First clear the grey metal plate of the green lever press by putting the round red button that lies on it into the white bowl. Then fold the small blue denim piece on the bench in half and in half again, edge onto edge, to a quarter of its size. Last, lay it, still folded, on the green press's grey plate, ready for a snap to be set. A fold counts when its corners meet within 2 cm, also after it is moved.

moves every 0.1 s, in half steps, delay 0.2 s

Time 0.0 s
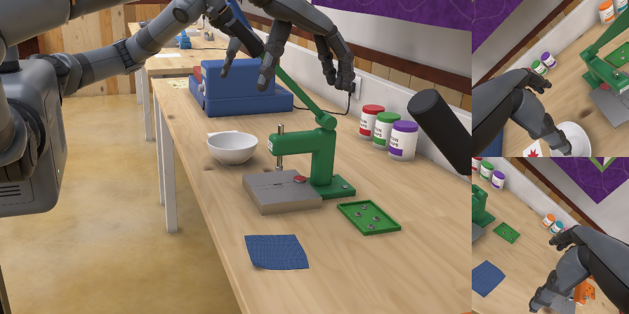C522 R524535422500600501596500526096t517487622i529606624m506607625r482607621e429510363 L505555542500600500403500474096t517513622i529394623m506393625r482393621e419554584

hold
Lm500502500
Lm500519499r501511502
Lm500544486r504542495
Li500501500m500556464r505563468
Lm500542457r504552450
Lm500519468r501525456
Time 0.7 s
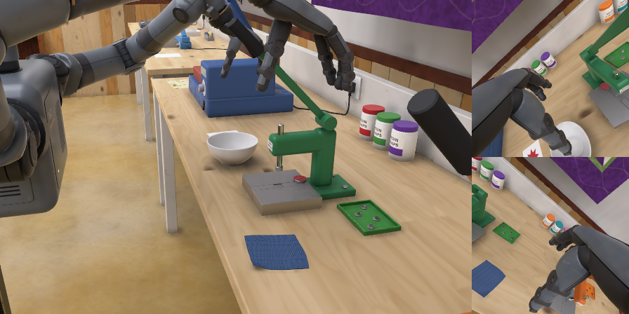C522 R524535422500600501596500526096t517487622i529606624m506607625r482607621e429510363 L505555542500600500403500474086t517513622i529394624m506426618r485421621e419554584

hold
R500500500 Lm500502494r500501493
Li500501501m500500496r500499495
L494512493503500499500t500494502i499511502r500499496
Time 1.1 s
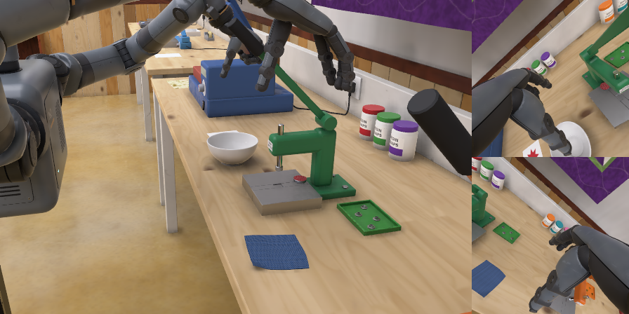C522 R523535422500600501596500526096t517487622i529606624m506607625r482607621e429510363 L505555542500600500403500474071t517513622i529395624m506456579r487461571e419554584

L487532481507502499500t500489502i499517500
L476550470510502498500t500488502
L469560462511502496500t500489499i499510492
L461566454511502496500t500490494i500510486
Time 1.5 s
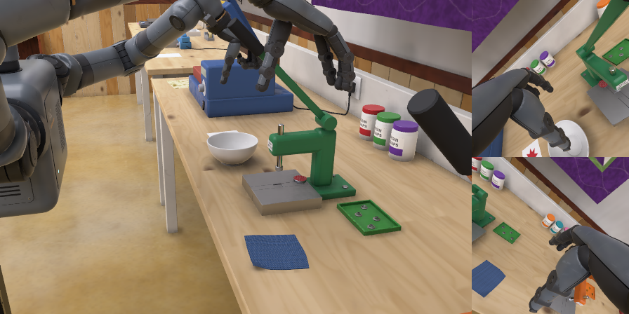C522 R524535422500600501596500527096t517487622i529606624m506607625r482607621e429510363 L503560539501600504403502475056t517505624i528409625m506456575r487460567e419555584

L456572447512502497500t500490490i499510486
L456578443512502497500t500488485i500503493
L459580440512502499500t500492491i500499500
L465580441512502499500t500493501i499507498m500500498r500500498
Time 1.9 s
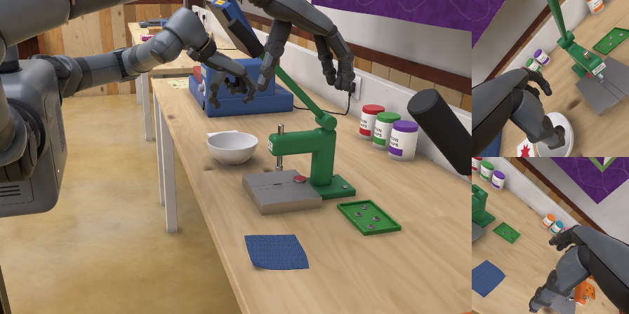C522 R523535422500600500596500527096t517487622i529606624m506607625r482607621e429510363 L495575529504599513403507476036t517491617i527422610m506456575r487460567e416561585

L472580439512502497500t500501499i500502498m500500499r500500499
L484578442511502496500t500497498i500503499
L498570451510502498500t501487492i499509496m500500498r500500498e539524467
L509558460510502498500t500500497i500499500m500500501r500500501
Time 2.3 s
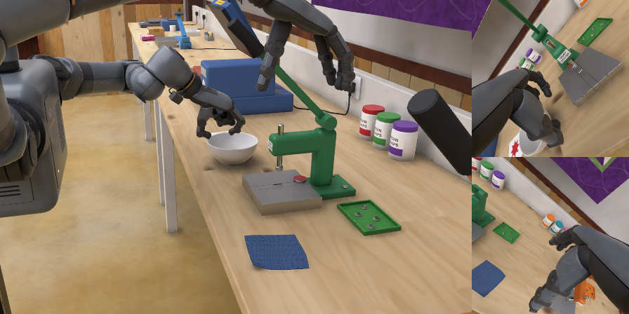C522 R524535422500600500596500526096t517487622i529606624m506607625r482607621e429510363 L489592517506597522403511478027t517484612i527425609m506456574r487460566e421568582

L517546468507502499500
L513530480504502500500
L508514493t500503500
Li500499500
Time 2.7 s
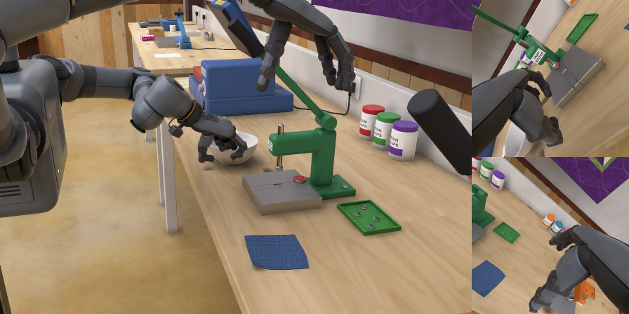C522 R524535422500600500596500526096t517487622i529606624m506607625r482607621e429510363 L491604509507596528403513480025t517482608i527425609m506456575r487460566e429573576

hold
hold
L502498501495498498500
L507498503488496497500
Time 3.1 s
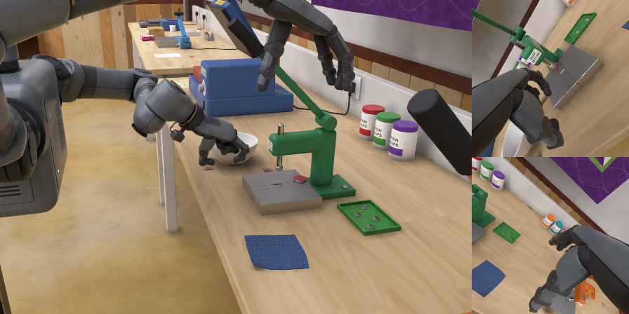C522 R523535422500600500596500527096t517487622i529606624m506607625r482607621e429510363 L492605509508596528403514481028t517484608i527424609m506456575r487460567e430574574

L510502507479496497500
L509504509475494497500
L508510510471494496500
L510514511468492494500
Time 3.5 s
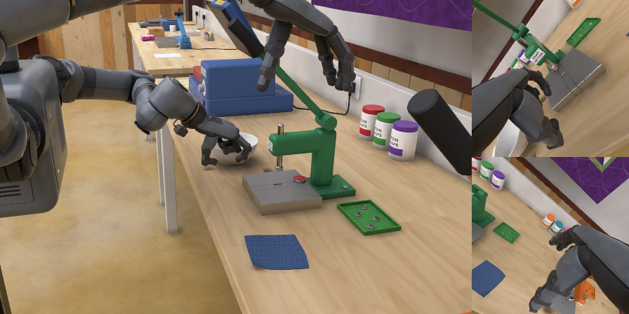C522 R524535422500600501596500526096t517487622i529606624m506607625r482607621e429510363 L494605509509598518404513477028t517484608i527424609m506456575r487460567e427575576

L517520512466492493500
L525522513466492493500e459514519
L539524511465492495500
L555526509465492495500
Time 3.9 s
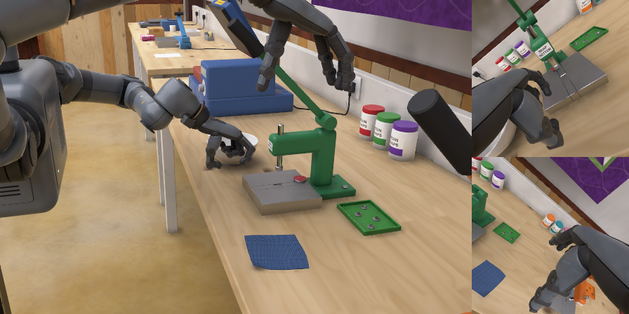C522 R523535422500600501596500527096t517487622i529606624m506607625r482607621e430510363 L497608511513599495406511469028t517484608i527424609m506456575r487460567e418579580

L569524507469494497500
L576520506473494497500
L577516504477494496500
L572512501481496498500
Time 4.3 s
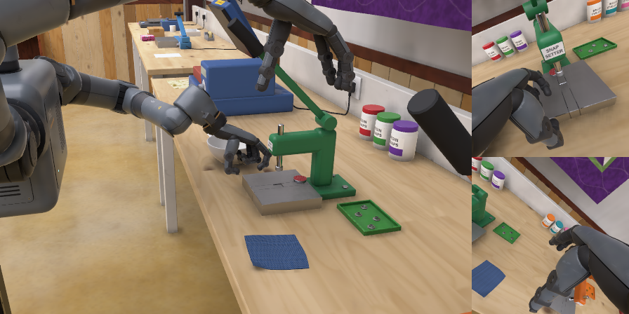C522 R523535422500600501596500526096t517487622i529606624m506607625r482607621e430510363 L509613512517595472408505462028t517484608i527424609m506456575r487460567e414584581

L564508500486498498500e530506478
L554506498490498498500e526502481
L543504497493498497500
L531502499495498498500
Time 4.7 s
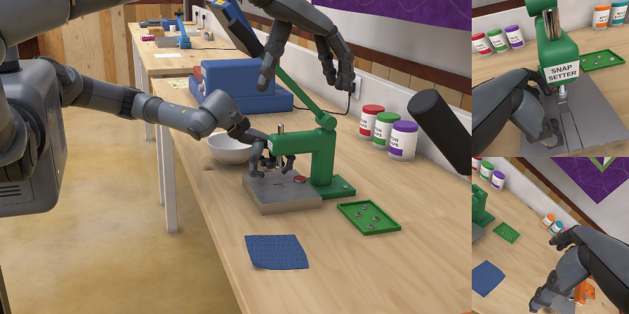C522 R524535422500600500596500526096t517487622i529606624m506607625r482607621e429510363 L524615512519590460409501459028t517484608i527424609m506456575r487460567e420587577

L521500498496498498500
hold
hold
L499500502500500500500
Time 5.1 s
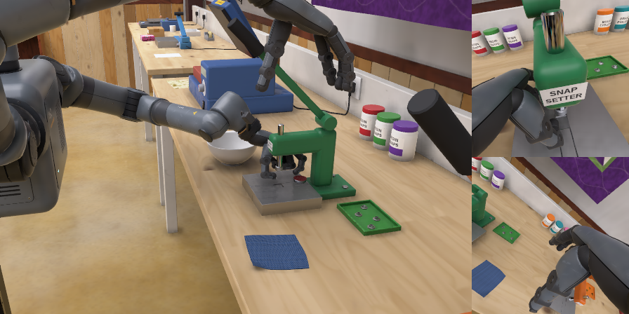C522 R524535422500600500596500527096t517487622i529606624m506607625r482607621e429510363 L530616512520588457409500458028t517484608i527424609m506456575r487460567e423587574

hold
hold
L498502499
L496506500
L495508502
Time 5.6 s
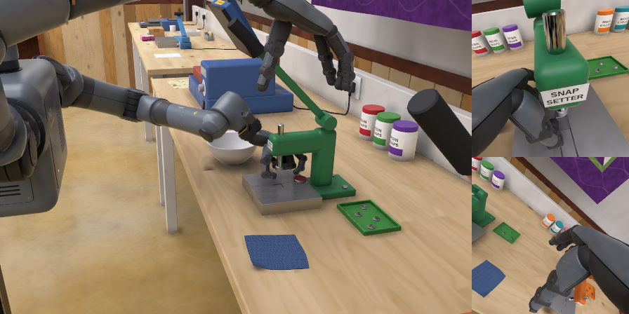C522 R524535422500600501596500527096t517487622i529606624m506607625r482607621e429510363 L530616512520588457409500458028t517484608i527424609m506456575r487460567e423587574

L497508501
L500508500
L500510500
L500510500
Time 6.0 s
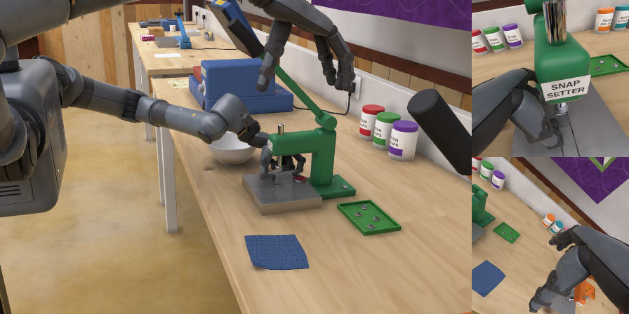C522 R523535422500600500596500526096t517487622i529606624m506607625r482607621e429510363 L530617512520588457409500458028t517484608i527424609m506456575r487460567e422588574

L500500500
Li500499501
hold
hold
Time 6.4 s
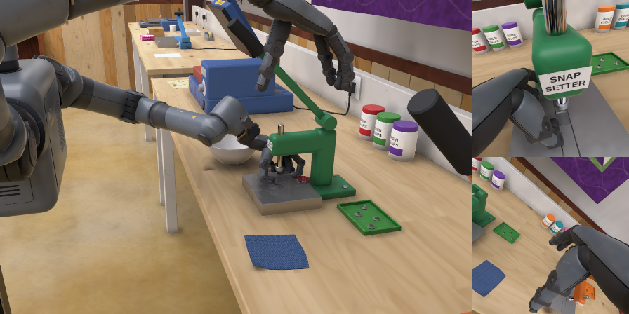C522 R523535422500600501596500526096t517487622i529606624m506607625r482607621e429510363 L530619512520588457409500458028t517484607i527424609m506456575r487460567e422589574

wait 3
L499502502
L497506503
L492506503
L489506506
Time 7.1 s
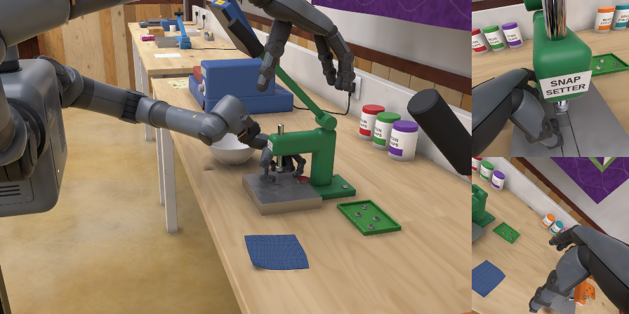C522 R524535422500600501596500526096t517487622i529606624m506607625r482607621e429510363 L530618512520588457409500458028t517484607i527423609m506456575r487460567e422589574

L484506511
L479504513
L476504514
L478504514t498501501
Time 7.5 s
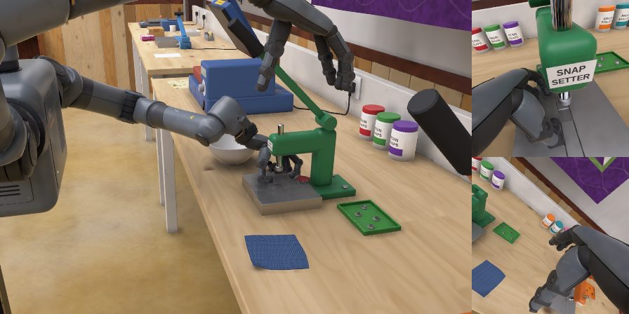C522 R523535422500600501596500526096t517487622i529606624m506607625r482607621e429510363 L528619514520588457409500458028t519483607i527423609m506456575r487460567e420589575

L478504514
L476506514
L476506514t497501501
L476506514t497501500
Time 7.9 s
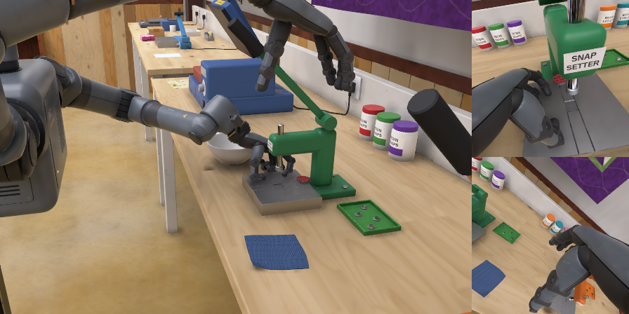C522 R523535422500600501596500527096t517487622i529606624m506607625r482607621e429510363 L523619516520588457409500458027t518483608i527423609m506456575r487460567e416589578

L478506514t497502500
L481506513
L487506509
hold
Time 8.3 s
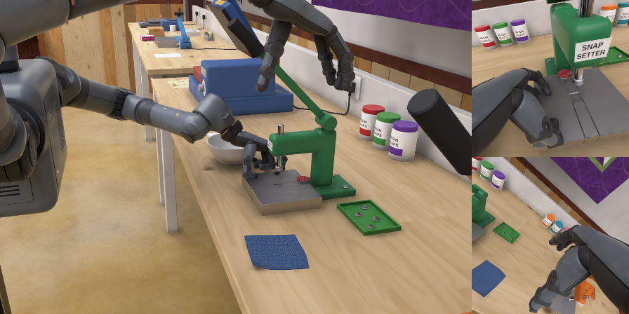C522 R523535422500600501596500527096t517487622i529606624m506607625r482607621e429510363 L518619519520588457409500458027t518483607i527423609m506456575r487460567e411588580

hold
L500492500
L499484502500502500500
L503480503502508496500
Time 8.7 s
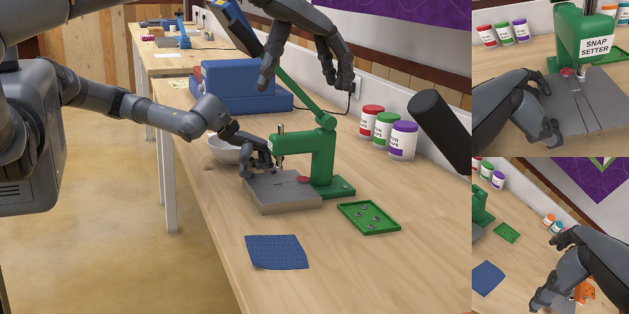C522 R523535422500600501596500527096t517487622i529606624m506607625r482607621e429510363 L517619520520588457409500458028t517484608i527423609m506456575r487460567e409588581

L504486506504514495500t501499500
L507490508506518492500t502499500
L511496509507524490500
L512498512507528490500
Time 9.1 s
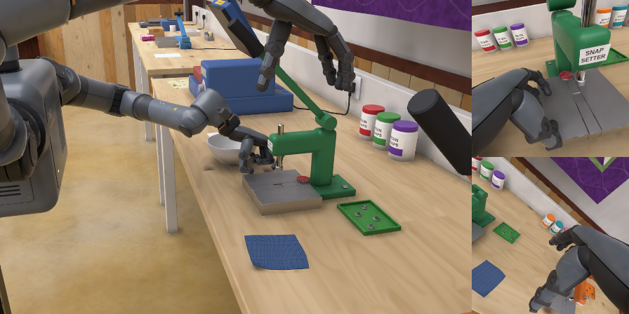C522 R524535422500600501596500527096t517487622i529606624m506607625r482607621e430510363 L517616520519588457407502463029t516485608i527423609m506456575r487460567e409586582

L511498514509532489500
L513496515510534487500
L513496515510534487500
L514496513508534486500
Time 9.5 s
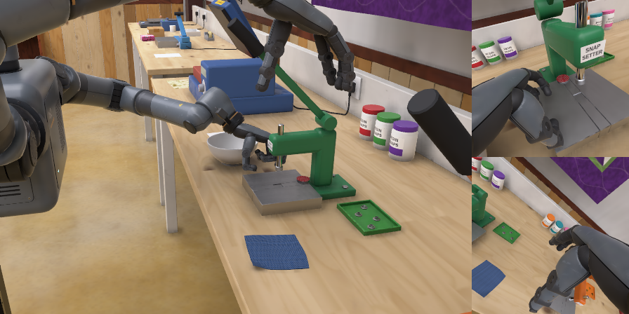C522 R524535422500600501596500526096t517487622i529606624m506607625r482607621e429510363 L519615523517590459402511483028t517484608i527423609m506456575r487460567e408582584

L514496513508534488500
L513498515509534489500
L513496515510534487500
L514498513510534487500
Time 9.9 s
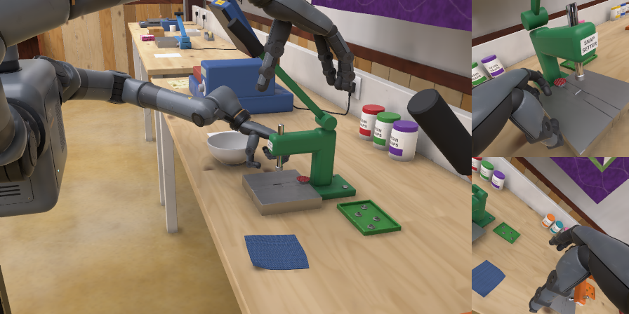C522 R523535422500600501596500526096t517487622i529606624m506607625r482607621e429510363 L522614526515591461402520509028t517484608i527423609m506456575r487460567e409576586

L513498515510534487500
L511498514510534487500
L512496512510534487500
L512498512509534489500
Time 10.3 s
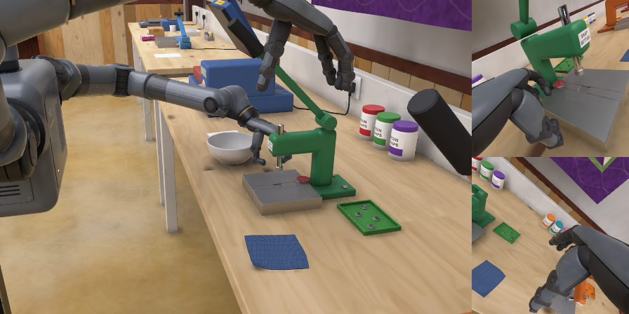C522 R523535422500600501596500526096t517487622i529606624m506607625r482607621e429510363 L525614529514592464410527534028t517484608i527423609m506456575r487460567e413572585

L510498511509532489500
L508498510509528491500
L509498509508522493500
L506498507505518494500
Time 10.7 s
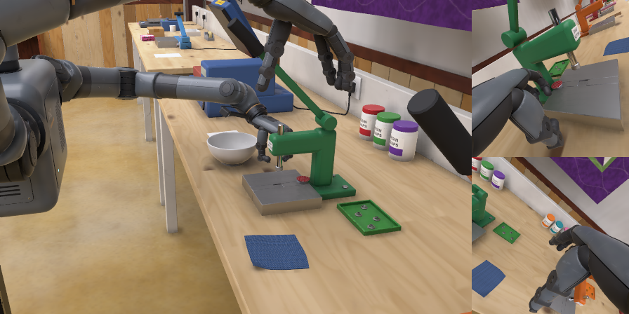C522 R524535422500600500596500526096t517487622i529606624m506607625r482607621e429510363 L527613532514593467424532557028t517484608i527423609m506456575r487460567e417574583

L505498504504514495500
hold
hold
hold
